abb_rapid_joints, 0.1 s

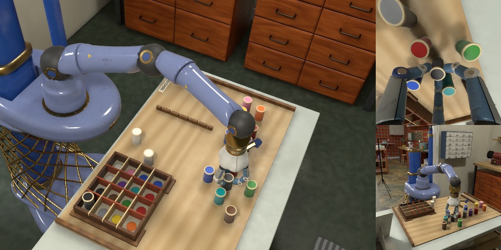R joints -14 68 -52 46 48 82 38, 689 -37 63, 0 0 -100, 52 -86 0, 28, tips 0 -23 146, 17 10 145, -19 11 146. Torso joints 468. Base. Camera 849 -806 1172, -25 61 -75, 90 43 6
MoveAbsJ [-14.5,67.6,-52.4,46.0,47.7,81.9,38.3], vmax, fine, tool0;
g_MoveTo 27.6;
Set_thumb [0.0,-23.4,145.6];
Set_index [17.4,9.9,145.3];
Set_middle [-19.0,11.2,145.6];
Set_torso [467.7];
Set_base [0.0,0.0,0.0];

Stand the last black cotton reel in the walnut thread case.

MoveAbsJ [-14.6,66.7,-52.5,46.3,47.3,82.4,38.2], vmax, fine, tool0;
g_MoveTo 12.9;
Set_thumb [0.0,-8.6,139.1];
Set_index [-0.5,-0.4,135.3];
Set_middle [0.0,-0.8,134.6];
Set_base [0.1,-0.2,0.0];
